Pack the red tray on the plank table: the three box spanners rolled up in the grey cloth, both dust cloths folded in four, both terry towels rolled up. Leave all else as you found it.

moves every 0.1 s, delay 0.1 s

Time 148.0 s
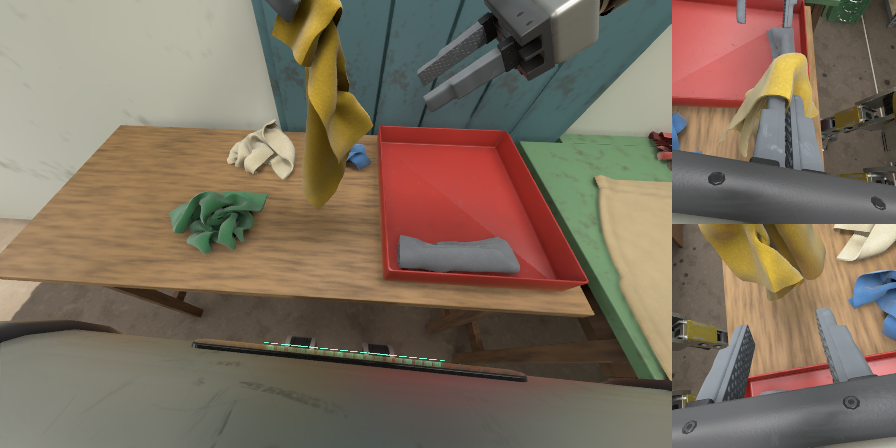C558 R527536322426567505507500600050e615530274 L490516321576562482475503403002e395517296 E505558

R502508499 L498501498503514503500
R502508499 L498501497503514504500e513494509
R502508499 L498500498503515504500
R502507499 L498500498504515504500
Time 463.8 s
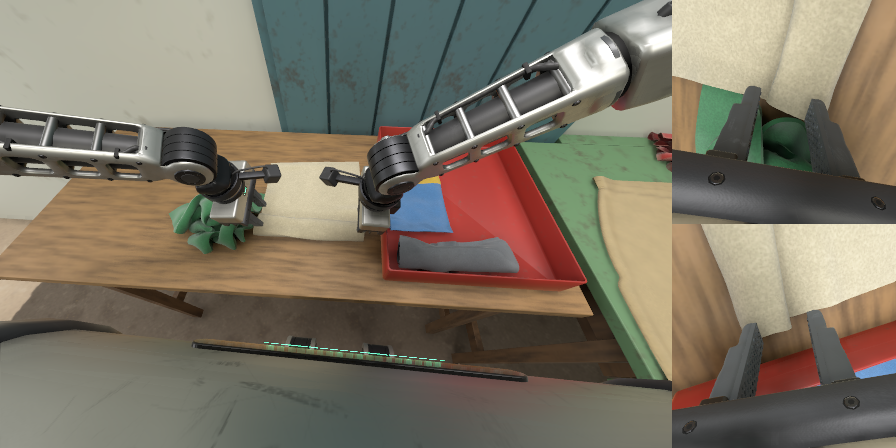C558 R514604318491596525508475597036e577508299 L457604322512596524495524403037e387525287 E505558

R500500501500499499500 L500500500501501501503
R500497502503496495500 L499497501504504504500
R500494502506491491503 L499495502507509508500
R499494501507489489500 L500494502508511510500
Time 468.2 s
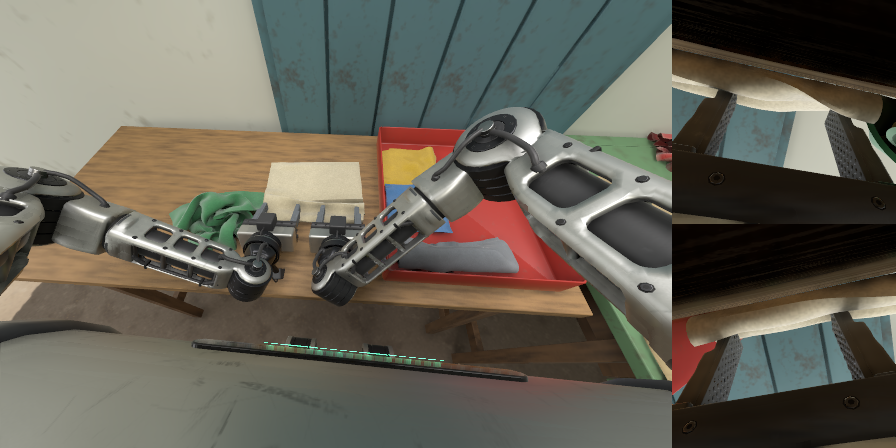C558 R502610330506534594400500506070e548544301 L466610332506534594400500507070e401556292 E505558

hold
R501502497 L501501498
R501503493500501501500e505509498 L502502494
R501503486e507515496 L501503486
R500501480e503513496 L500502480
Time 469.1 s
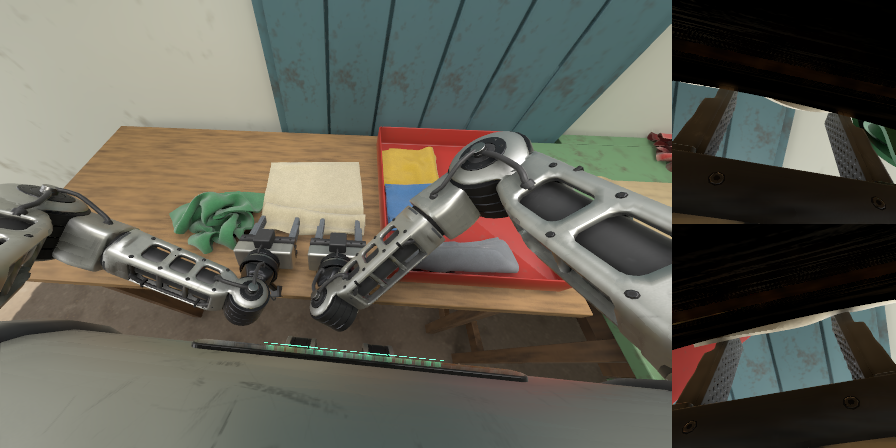C558 R502611320506534594400499507070e549551299 L466611322506534594400500507070e400561288 E505558

R500493486e503508497 L499493485e495506489
R500486494499501501497 L499486494499499499497
R501484500496505504500 L499485500496495496500
R503486503493510508500 L498487503493490493500
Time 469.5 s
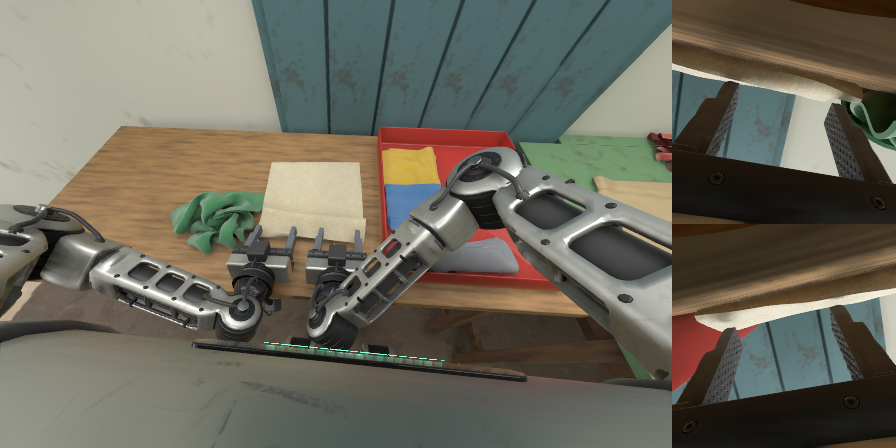C558 R502609313506534594400499507070e550554298 L466609316506534594400500506068e398563284 E505558

R504487507491512510500 L496488505491488492500
R505489510491512510497 L496490507490488492500
R506491512491512510500 L495491510490488491500
R506493512491512510500 L495492511491487491497
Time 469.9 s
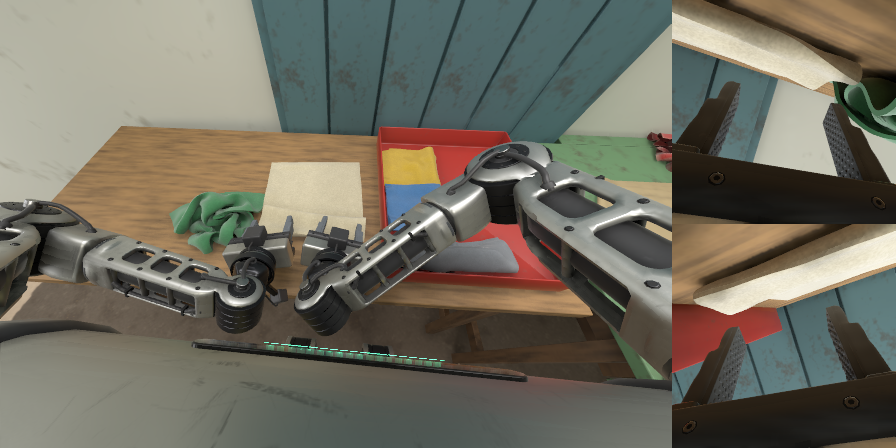C558 R503602316516547587404488524064e555553299 L465603317496546589401511490067e398562285 E505558

R505494512491513510500 L495494511491487491500
R505495513491513510497 L496495511491488491500
R506495514491512510500 L495495511491488491500
R506496514491512510500 L495495512490488492497
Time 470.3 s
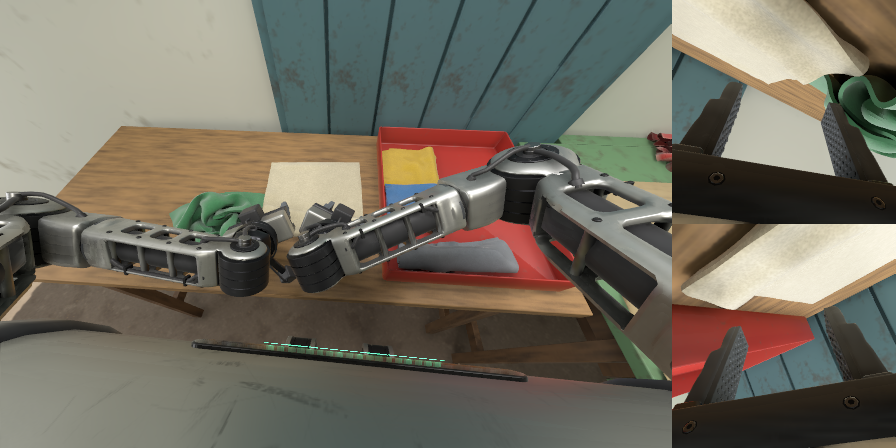C558 R506599321523561576413479544061e561553298 L463600322487559580407521470064e398561286 E505558

R506497513491512510500 L495496512490488492500
R505497513491512510497 L496497512491488491497
R505497514491512510500 L496498512491488491500
R504498514491512511497 L496498512490487491500
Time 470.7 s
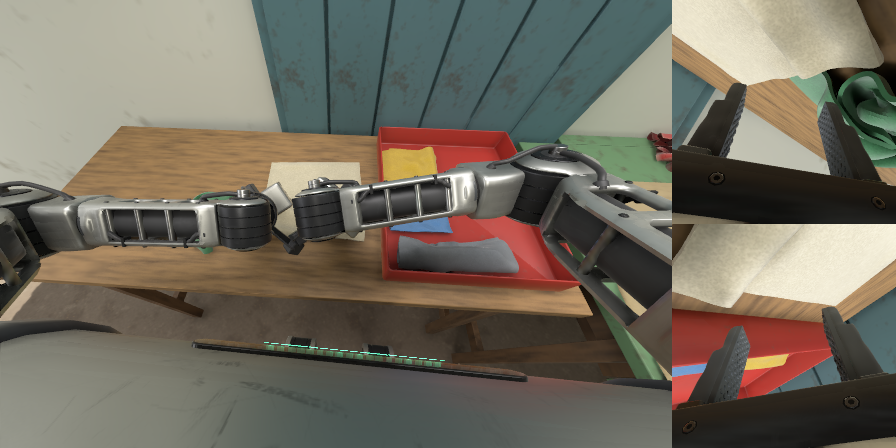C558 R508598327525574562426474562058e566553298 L461598327482571568417527450058e398559287 E505558

R504498514491513510500 L496497512490488491500
R504498514491513510500 L496497512491488491497
R504499514491512510500 L496498512491488491500
R504499514491512510497 L497499512491488491500
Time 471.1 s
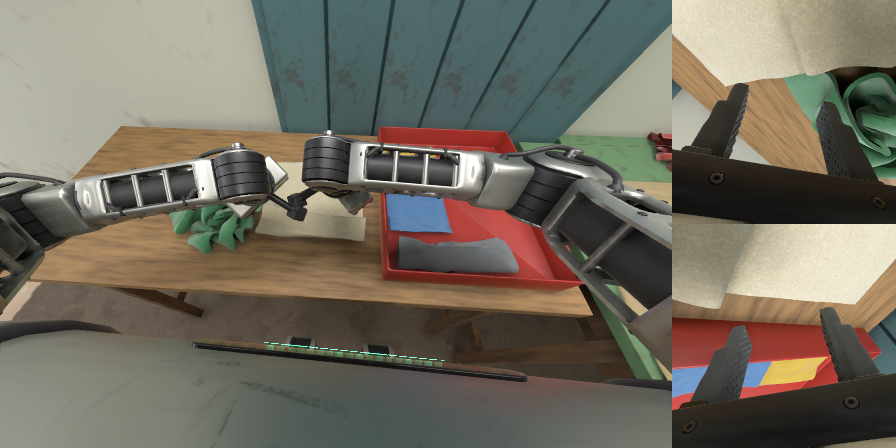C558 R509597332524584548441473576055e568554297 L459597332482581555430528435055e398558289 E505558

R504499514491512510500 L498499512490488492500
R504499514491512510497 L498499512490488492497
R504499514491512510500 L497499513491488491500
R503500514491512511500 L497499513491488491500
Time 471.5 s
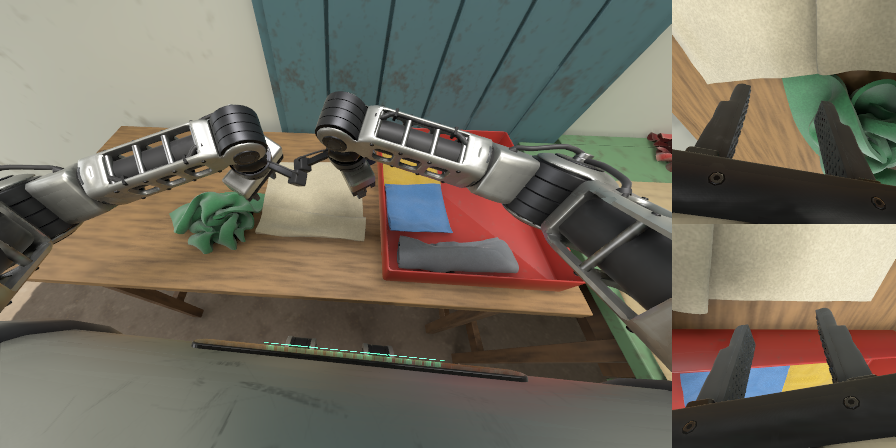C558 R511597339517594530462478590049e569554296 L458597337484591537449525418052e400557291 E505558

R502500514491512510500 L498500512491488491500
R502501515491513510496 L499500512491488491497
R501500515491513510500 L498500513491487491500
R501501514491512510500 L498500513491487491497
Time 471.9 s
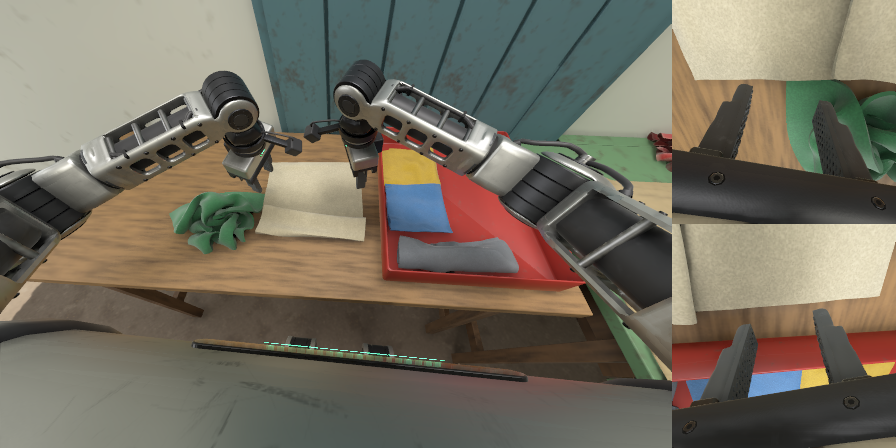C558 R513597345506599515482486597045e568554297 L457596343492597522468518407049e402557292 E505558

R501502514491512510500 L499501513490488492500
R501504514492511510500 L500501513490488492500
R500503509495507506500 L500502513491488491500
R500501503498503502503 L501503512492489492500
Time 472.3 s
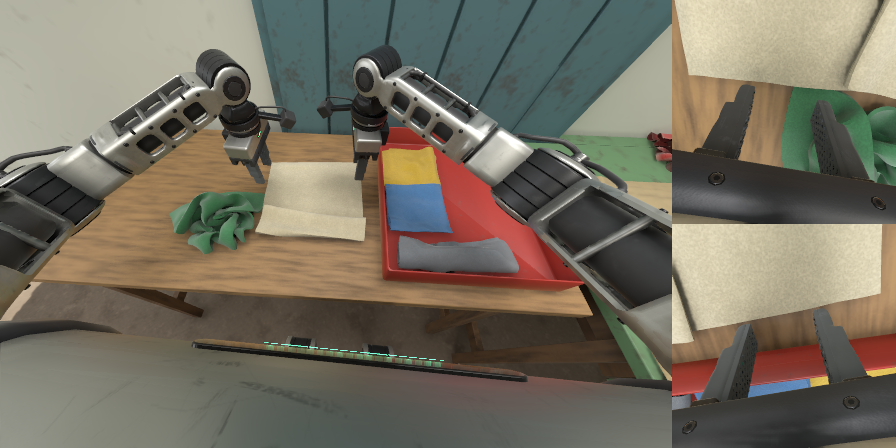C558 R513597351493600502501499600045e565554297 L457597348501600507488507401046e406557295 E505558

L501503507495493495500
R500500500501500500497 L500501502498497498503
L500500500
L500500500501500500497
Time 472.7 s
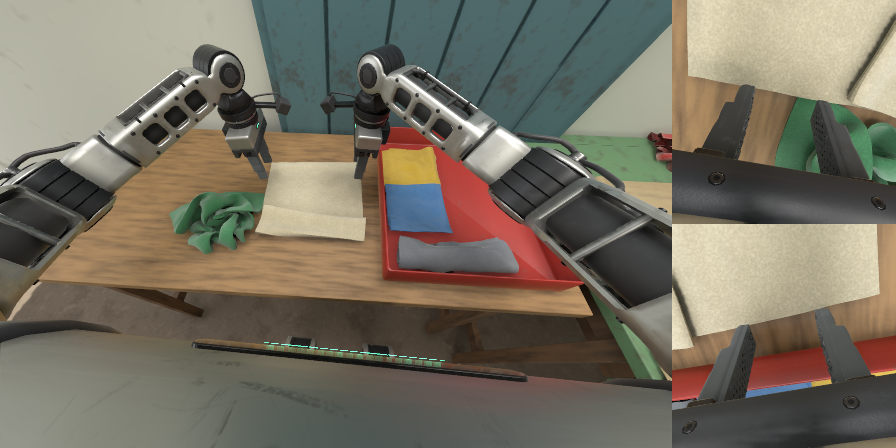C558 R513598352491600500504500600044e565554297 L457598352509600499499499400049e408557296 E505558

hold
hold
hold
R501502512500500501505 L499503512
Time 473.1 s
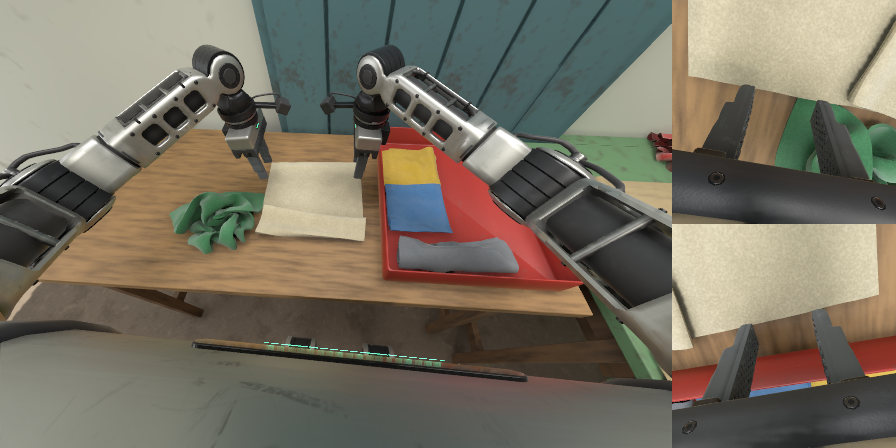C558 R513598352491600501504500600044e565554297 L457598352509600500499500400046e408557296 E505558

R501506524500500503504 L499506524499500500500
R500510528500499504500 L500511528
R500514525500499504500 L499515526500499500503
R500518522501500504500 L498519523
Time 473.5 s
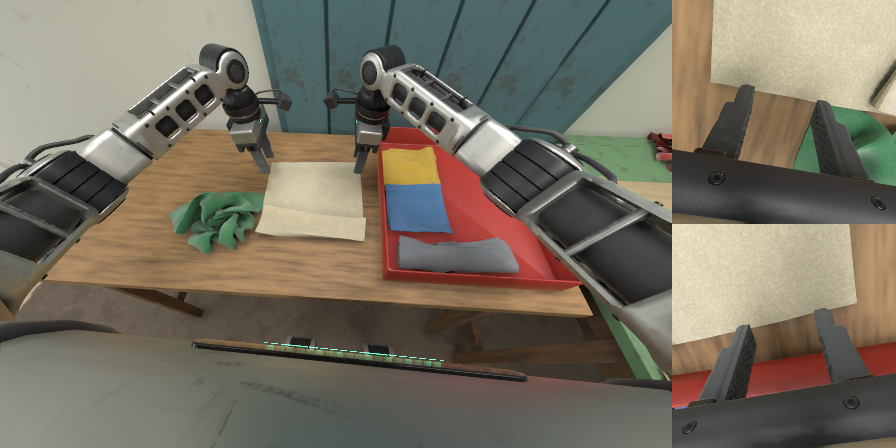C558 R513600359487599500503500600048e560551299 L457600359509600499499499400046e413556300 E505558

R499522519501500504500 L498522520
R499525514501500503505 L499525514
R499525509501500502500 L499526509
R500516505 L500517504500500499500
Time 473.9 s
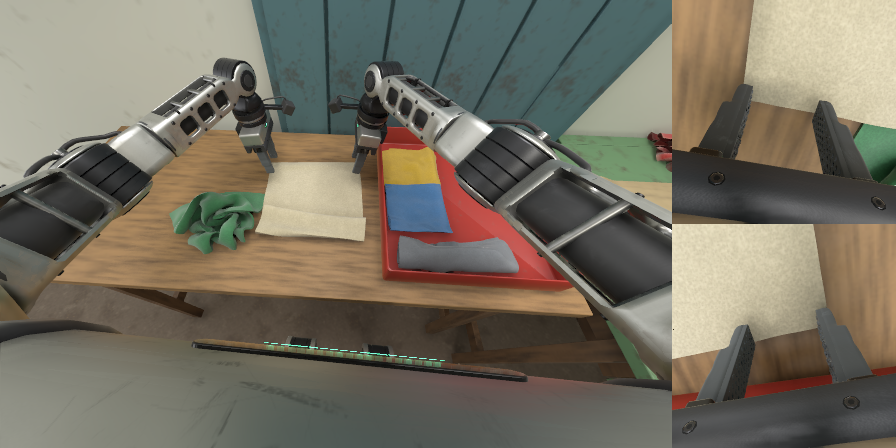C558 R513609367482598500503500600053e550548300 L456609368509600499500499400049e420556303 E505558

R500506502 L500506501500500499504
L500500500
hold
R500500500500500500503 L500500500500500500497
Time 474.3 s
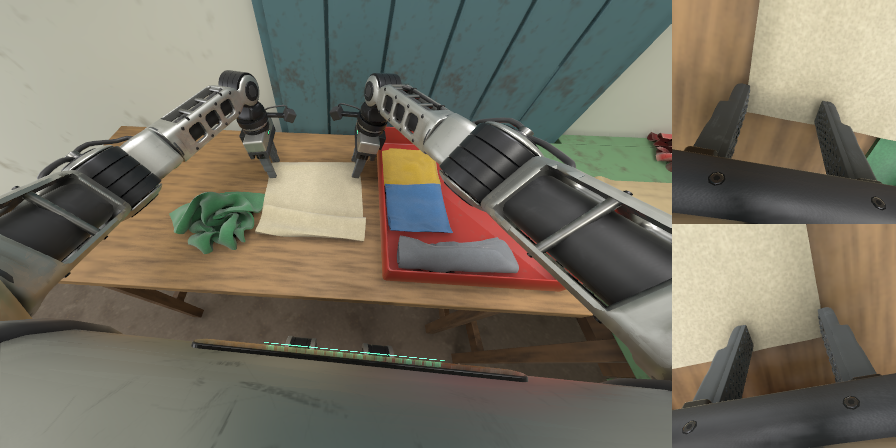C558 R513613368481598501503500600053e545547300 L456614369510599498500498400053e422557303 E505558

hold
R500500500500500500497
hold
R500500500500500500497
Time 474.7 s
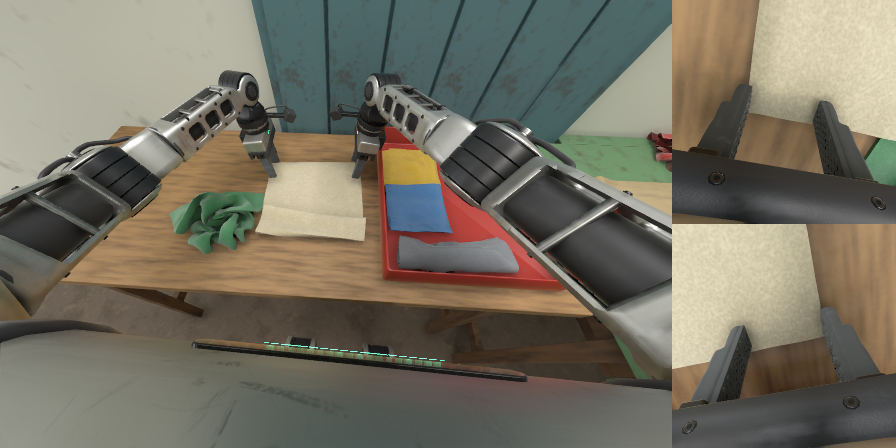C558 R513613368481598501503499600056e546547300 L456614369510599499500499400050e422557303 E505558

R500500500
R500502500 L500501500
R500503500 L500503500
R499503500 L500504500
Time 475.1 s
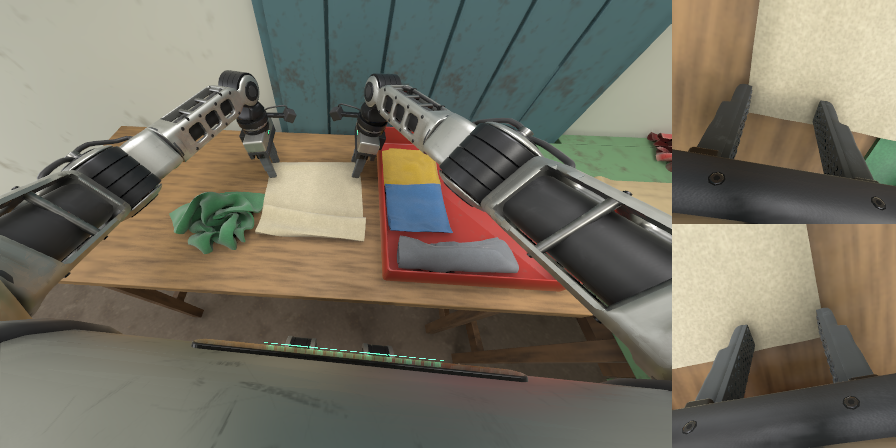C558 R513614368481598501503500600050e545547300 L456614369510599499500499400050e422557303 E505558

R500503500 L500504500
R500504500 L500505500
hold
hold
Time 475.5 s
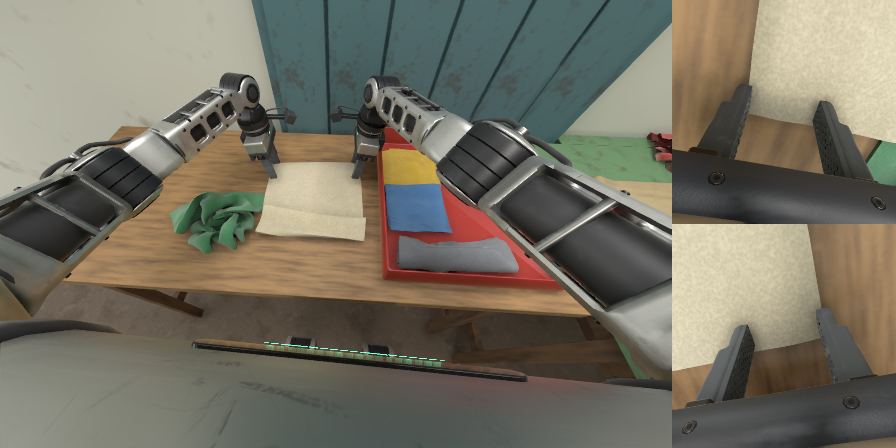C558 R513615368481598501503499600050e544547300 L456615369510599499500499400050e422558303 E505558

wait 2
R500503500500500500497 L500504500500500500497
R500504500
L499504500500500500497
R500504501500500500497
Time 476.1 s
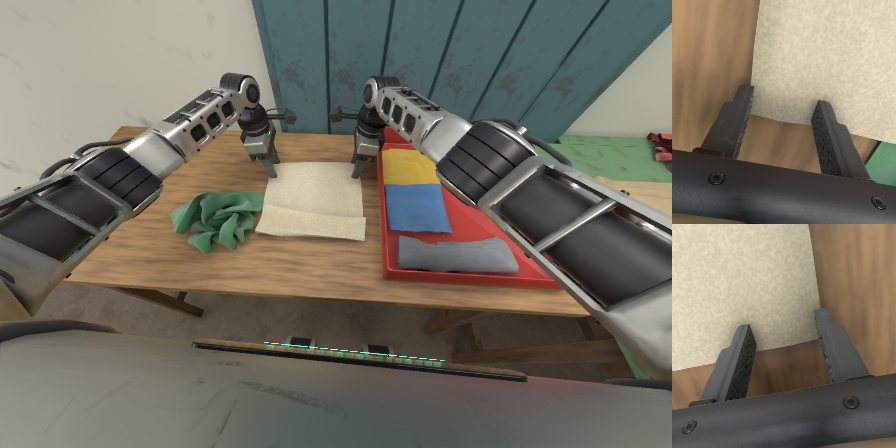C558 R513615368481598501503499600047e544547300 L456615369510599499500499400047e422558303 E505558

L500504500500499500497
R500504501500500500497
L499505500499500500497
R501504500500500500497
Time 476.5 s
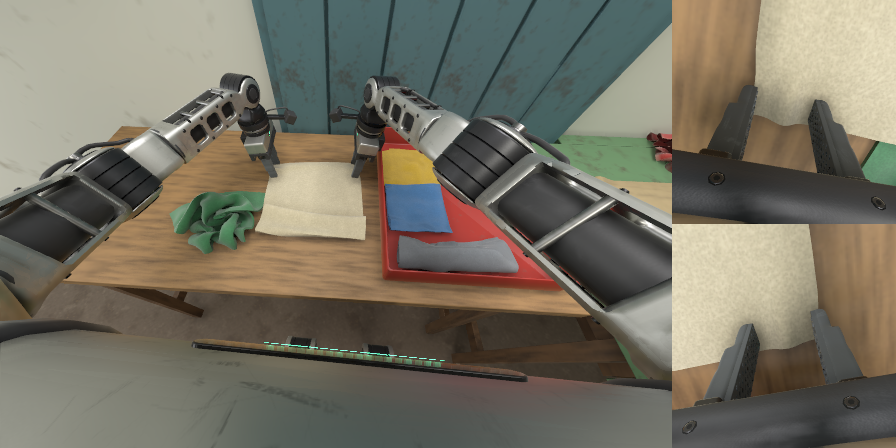C558 R513615369481598501503500600042e542546300 L456615369510599500500500400042e422558303 E505558

L499504500500500500497
R501504501500500500497
hold
L499505500
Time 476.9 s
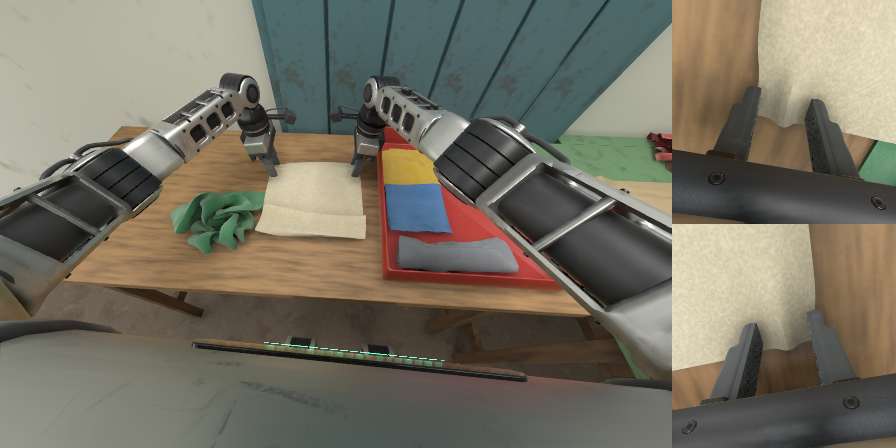C558 R513615368481598501503500600037e543546300 L456615369510599500500500400036e422558303 E505558

R501505501500501500497 L500505500499500500497
hold
R500504500500500500497 L499505500500500500497
hold
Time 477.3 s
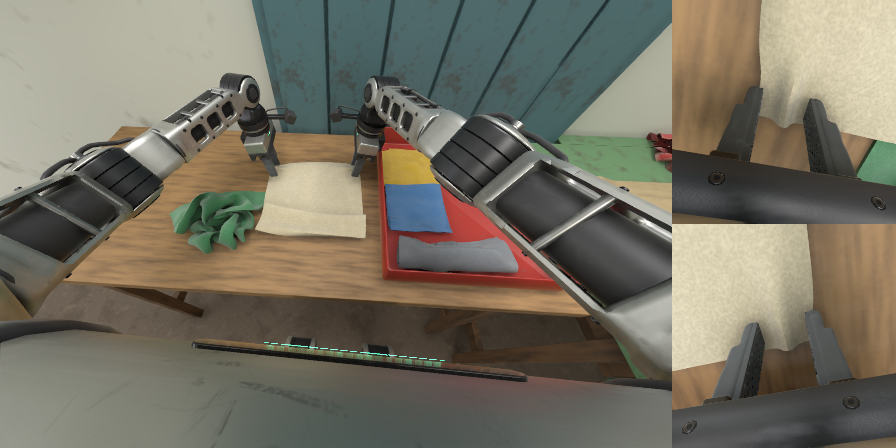C558 R513615369481598501503500600034e542545301 L456615369510599499500499400034e423558303 E505558

R501504500500500500497 L499505499499500500497
hold
R501505501500500500497 L500505500500500500497
hold
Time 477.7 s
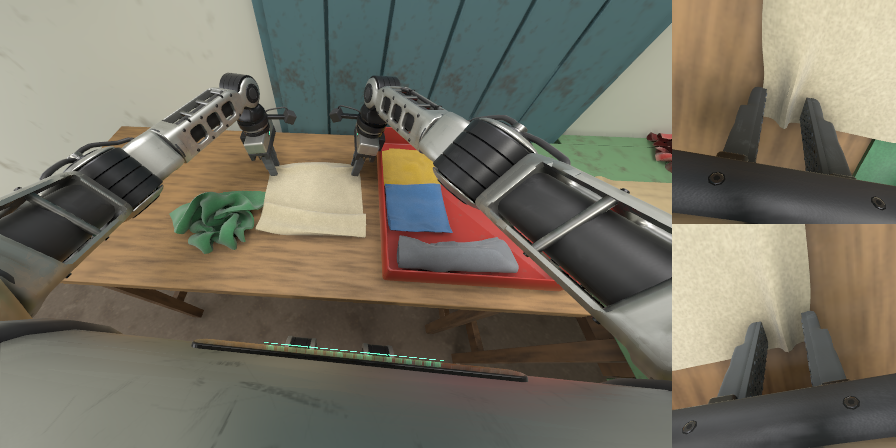C558 R513615368481598501503500600028e543546300 L456615369511599499500499400028e422558303 E505558

R500504500500500499497 L499505500500500500497
hold
R501504501500501500497 L499505500499500500497
hold
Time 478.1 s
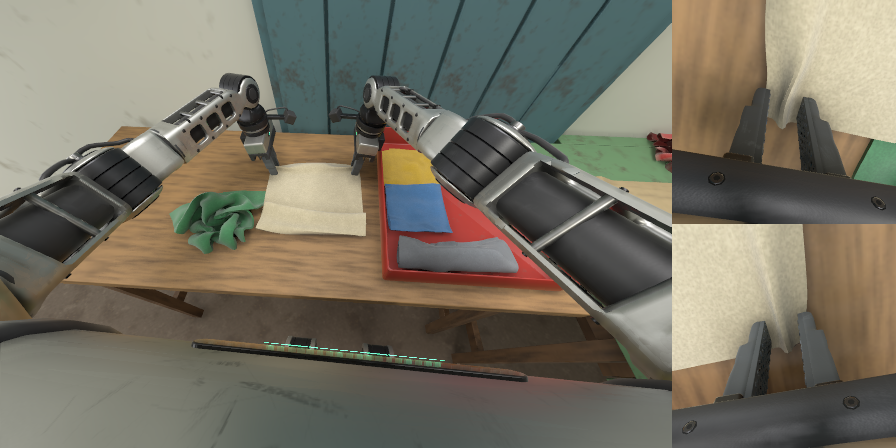C558 R513615369481598501502500600023e542545300 L456615369510599500500500400023e422558303 E505558

R501504501500500500497 L500505500500500501497
hold
R501504500500500500497 L499505499500500500497
hold
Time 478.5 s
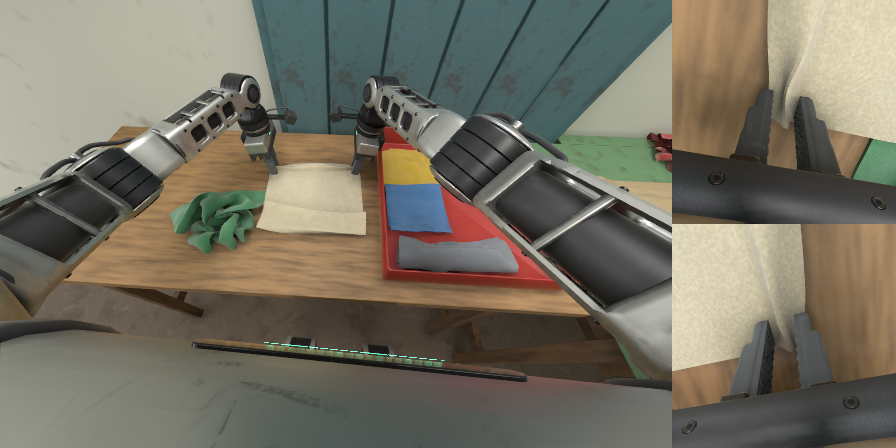C558 R513615369481598501503500600018e542545300 L456615369510600500500500400018e423558303 E505558

R501504500500501500497 L499506500500500500497
hold
R501505500500500500497 L499505500500499500497
hold
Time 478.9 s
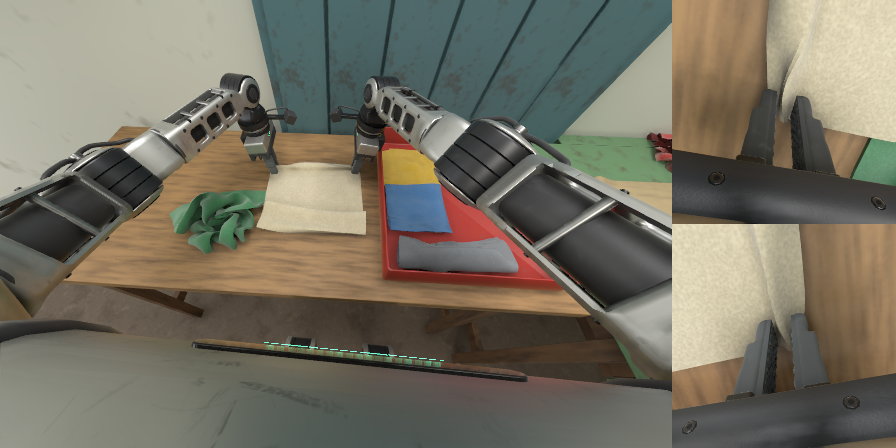C558 R513615369481598501503499600013e543546300 L456615369510599499500499400013e422558303 E505558

hold
R501506500
R500506500500500500497 L499505500499500500497
R500505500500500500507
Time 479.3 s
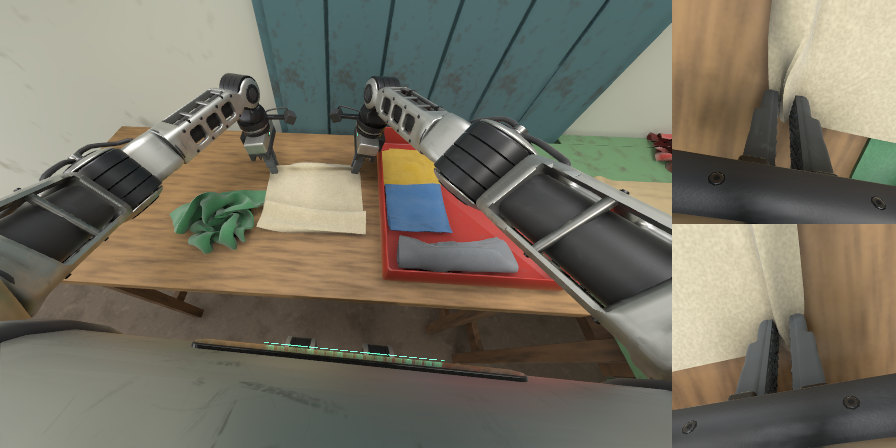C558 R513615369481598501503499600011e543546300 L456615369510599500500500400011e422558303 E505558

R501505500499500500497 L499505500499500501497
hold
L499505500500500500500
hold
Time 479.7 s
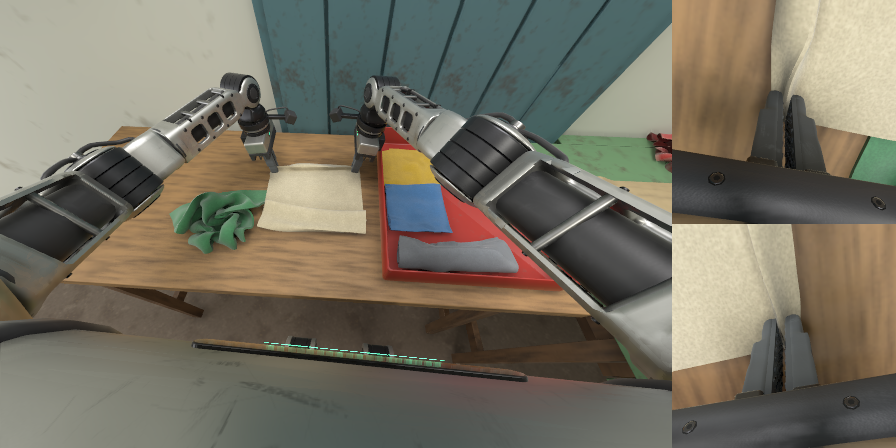C558 R513615369481598501503499600005e542545300 L456615369510599499500499400004e423558303 E505558

hold
R501505499500500500507 L499505500500500500507
hold
hold
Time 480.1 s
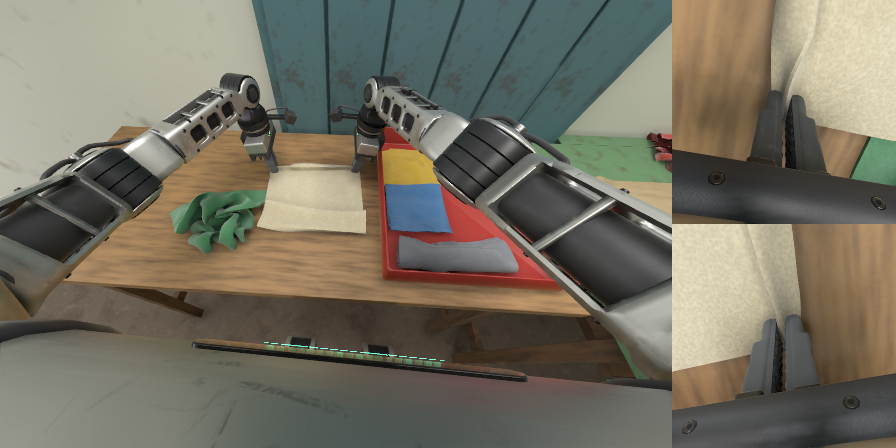C558 R513615369481598501503499600005e543546300 L456615369510599499500499400005e422558303 E505558

hold
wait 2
R501498498498503498500 L499498499499503500500
R501490496498505497500 L500490498500506500500
R500480494 L500480496500505500500
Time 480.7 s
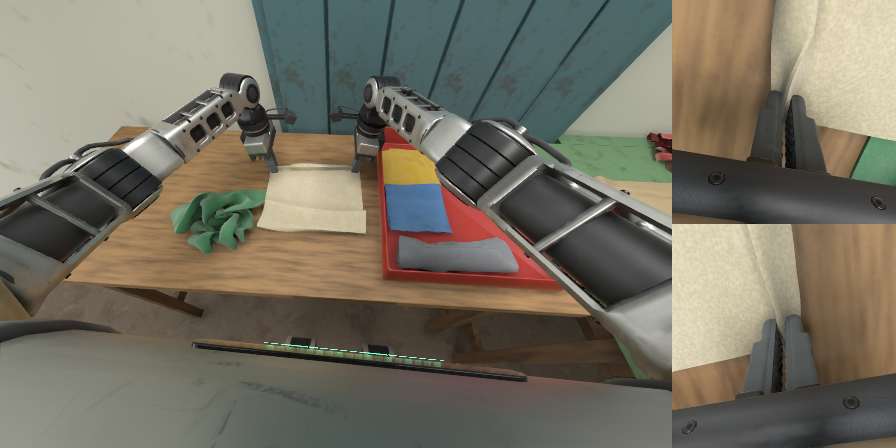C558 R513614368482598501504500600005e544547300 L456614369510599499498499400005e422558303 E505558

R501472490 L500471493
R501464489 L500463492501501500500
R502460488501500500500 L501460491
R502464489 L501465491501500500500
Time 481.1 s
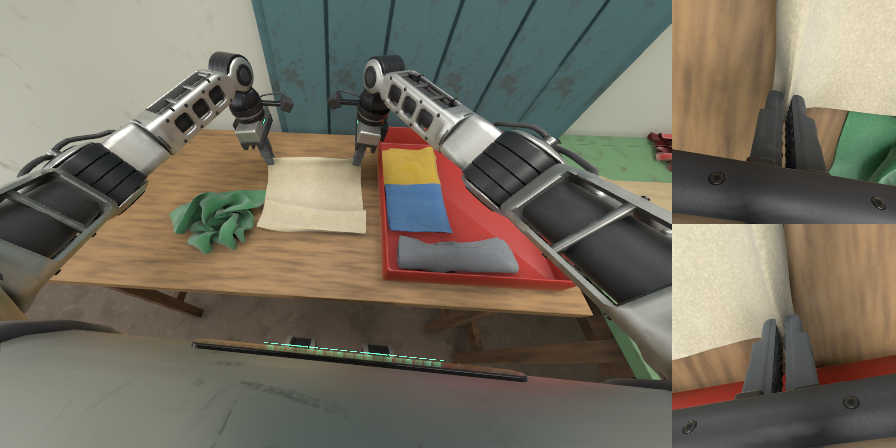C558 R513603365483599501507500600005e555550300 L456603366510599500494500400005e418555302 E505558

R501473490501500500500 L501473492501500500500
R500478492501500500500 L501479493501500500500
R501479492501501499500 L501479493501500500500
R501478493501501499500 L501478494502500500500
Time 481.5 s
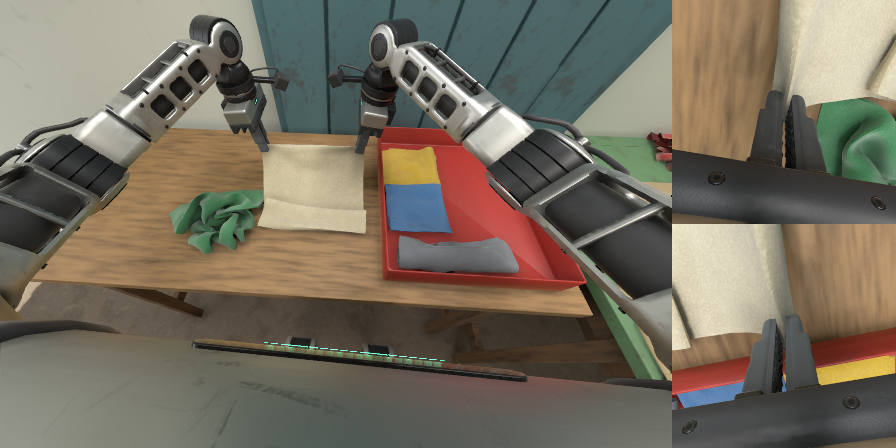C558 R514590360484599503507498600005e562549300 L457590363510599502494502400005e414552302 E505558

R501478493502500499500 L501478494502500500500
R501478493502500499500 L502478494502500500500e493489501
R502477493502500499500 L502476494502500499500e489483501
R502469492503500499500e509488502 L502469494503500499500e487475501
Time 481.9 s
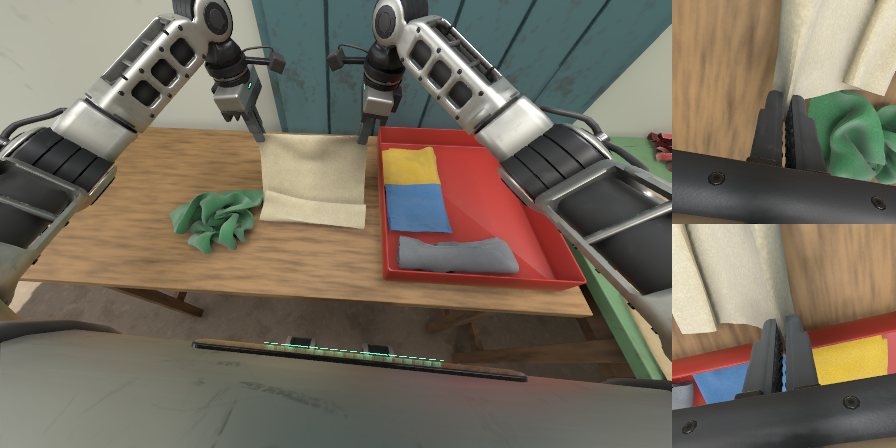C558 R514582358485599506507495600005e565547300 L457582360510599504494505400005e411549302 E505558

R502460491504500499500e512479503 L503461494504500500500e488471502
R503455493506500498500e515468504 L503456495506500500500e490469502
R504456496506501498500e516461504 L503455497506500499500e492468501
R503456500507501498500e512461502 L503456501507500499500e497470503
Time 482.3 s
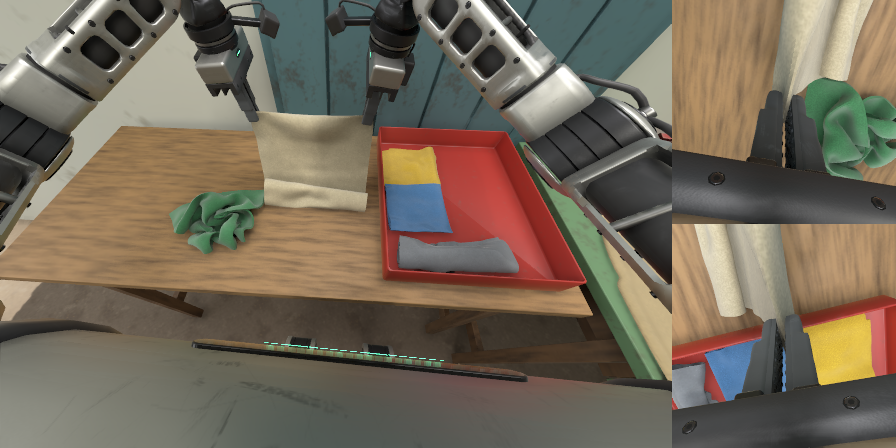C558 R515565354487598512507488599005e570539301 L458565358510599511494512401005e406538303 E505558

R503456503507501499500e506463501 L504456504507499499500e498470502
R503457507507500499500e502464500 L504457507507499499500e504472503
R504458511507500498500e497468500 L504457511507500500500e508477504
R504460515508501498500e493473500 L504460516508500500500e512479506
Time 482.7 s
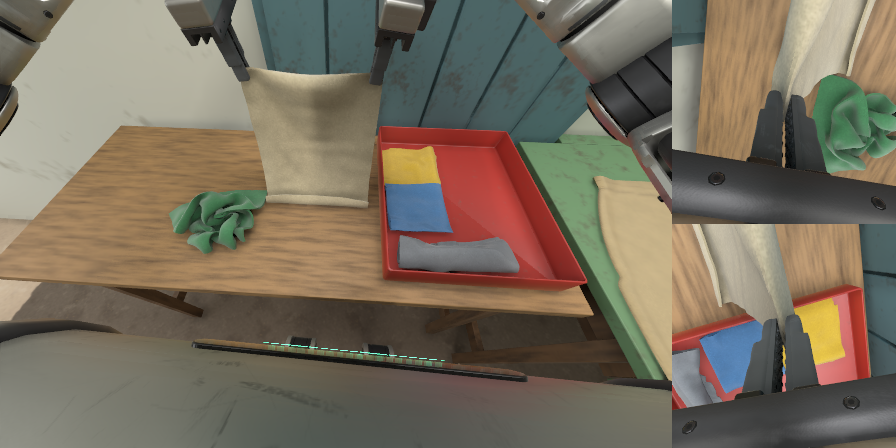C558 R517548355490597521509480598005e574522302 L459548358511597520495520402005e406524304 E505558

R504463519509501498500 L504463520509499499500e510481504
R504467524509501498500 L504468524510499499500
R503473528510501498500 L503473528510500499500
R502482530510501498500 L502481530510500500500
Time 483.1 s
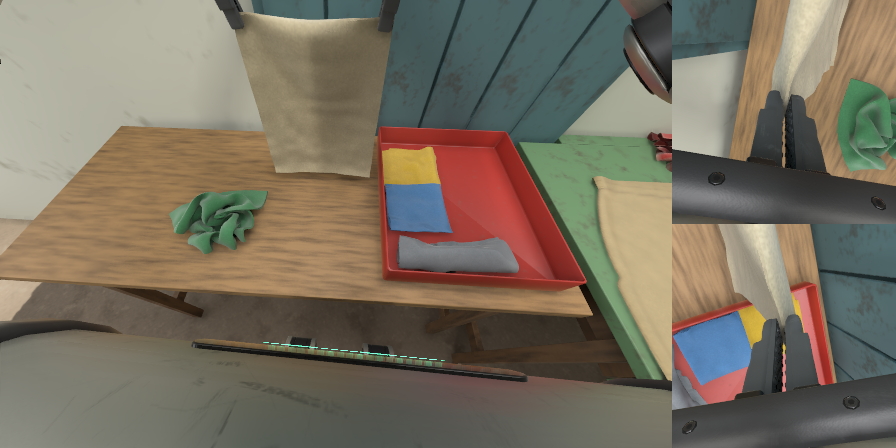C558 R519530363493594534509467594005e570512302 L461530367512594533496533406005e411517306 E505558

R501488529509500498500 L501488529510499500500
R501494518506500499500 L501495518
R500498507 L500499506
L500499501501500500500
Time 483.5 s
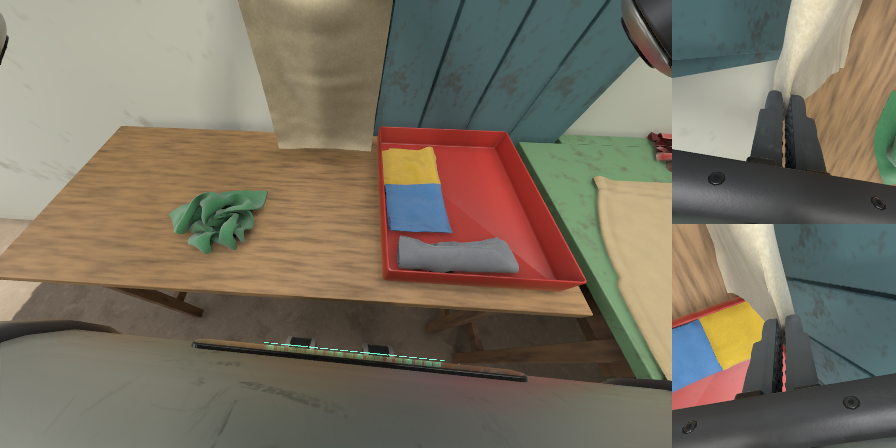C558 R519524374496590544508456589005e565508301 L462524378512589543497544410005e415514307 E505558

hold
hold
hold
hold
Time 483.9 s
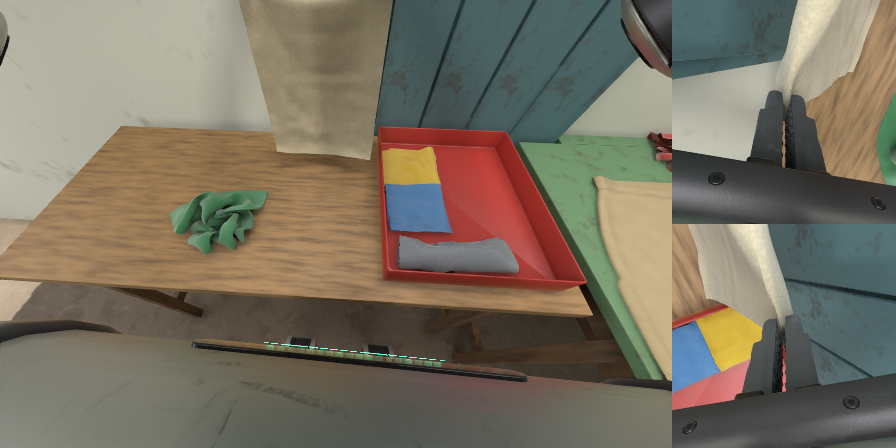C558 R519524374496589545508455589005e565508302 L462524378512589544497545411005e415514308 E505558

hold
hold
hold
hold
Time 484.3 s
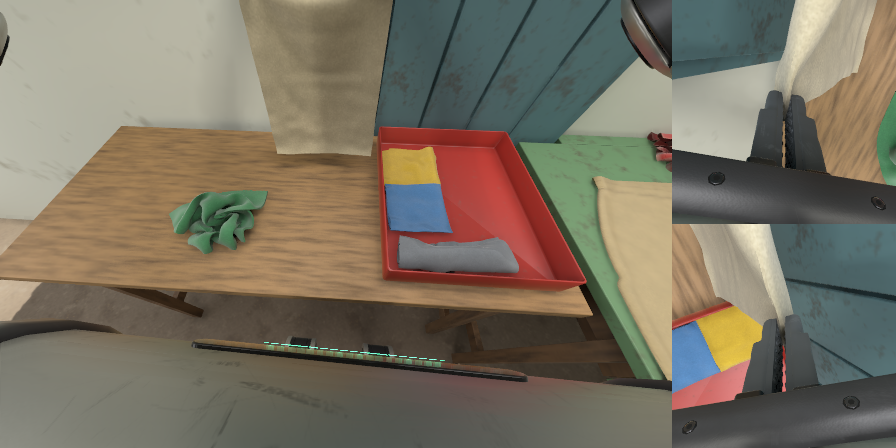C558 R519524374495589545508456589005e565508302 L462524378512589544497545411005e415514308 E505558

hold
hold
hold
hold
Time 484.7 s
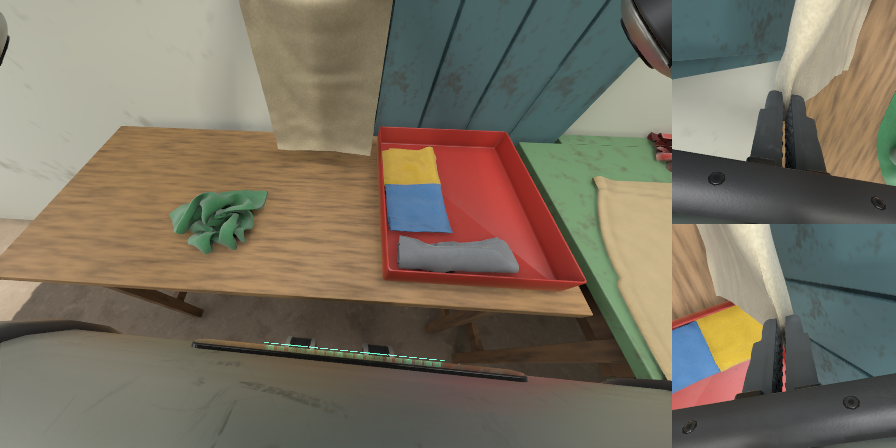C558 R519524374495589545508456589005e565508302 L462524378512589544497545411005e415514308 E505558

hold
R502507507503500498500 L499507507502501499500
R504514514505500497500 L499514514505501499500
R503521515504500498500 L499521515505500499500
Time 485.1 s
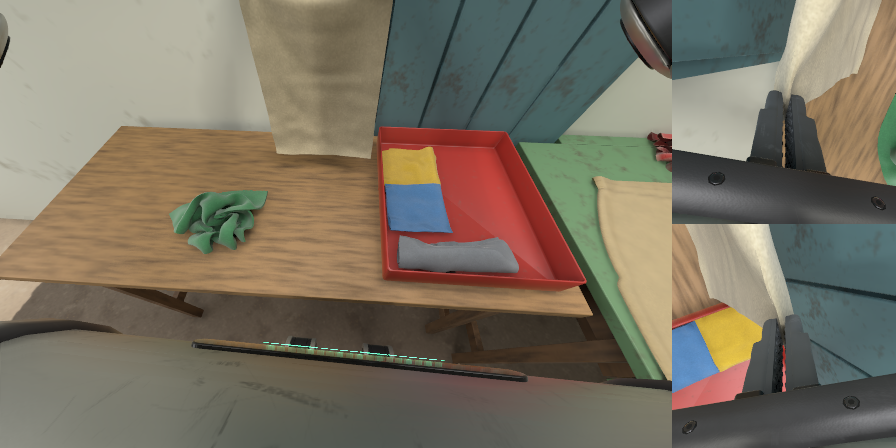C558 R519524374496589545508455589005e565508302 L462524378512589544497545411005e415514308 E505558

R501523509503500499500 L500523509
R500523499500500500500 L500523499500500500500
R500522490497500500500 L499522490497500500500
R499523481494500500500 L498523480494500500500
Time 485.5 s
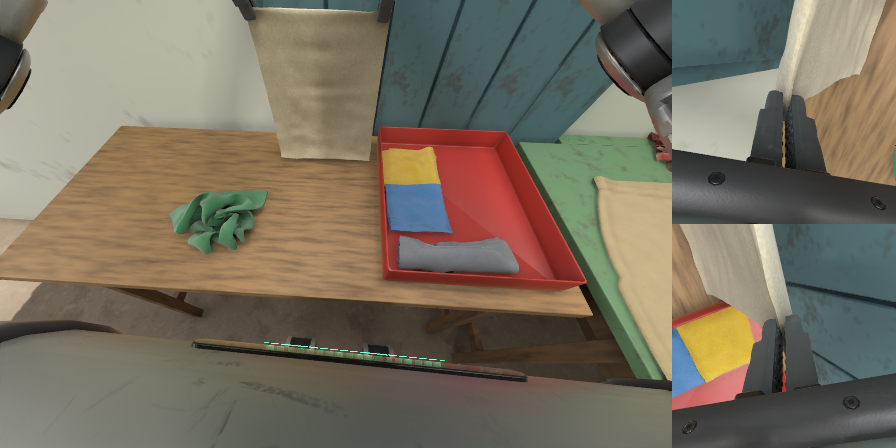C558 R520534379498587549507451587005e567514302 L462535382514587548497549413005e413520307 E505558

R498524474492500500500 L498523473491501500500
R498525469490500501500 L498525470490501501500
R499527467490500501500e512513499 L498527468490501501500
R498528467489500501500e512513498 L498528466489501501500e488509493
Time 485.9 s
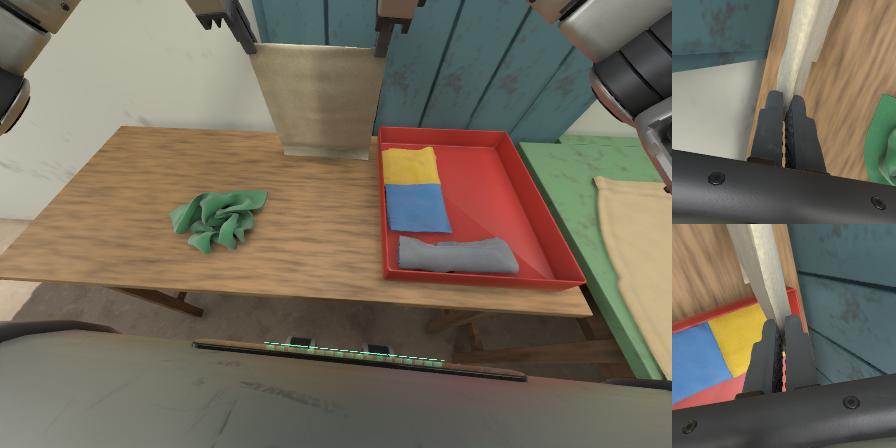C558 R520545368497592540507460591005e571520302 L461545372513591538496539408005e408525305 E505558

R498528466488500500500 L498528466488500501500e488508492
R498529466487499500500 L498528466488500501500
R498529466487499501500 L498529466488501501500
R498528467488500501500 L498529467488501501500
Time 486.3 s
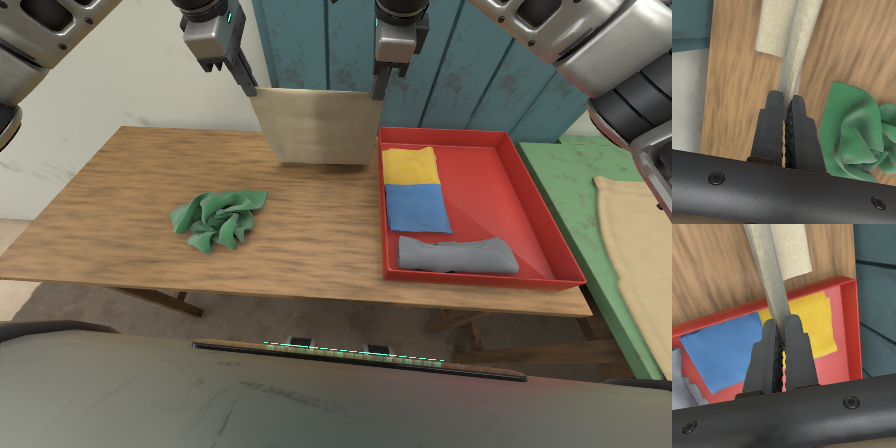C558 R519557354497597525507476597005e576527301 L460557358512596523495524403004e402530301 E505558

R498528467488500501500e509513496 L498529467487501500500
R498528467488500501500e510507496 L498528467487500500500
R498527467488500501500e508510496 L498526467488500501500
R498527467488499501500e505515496 L498526467489501501500
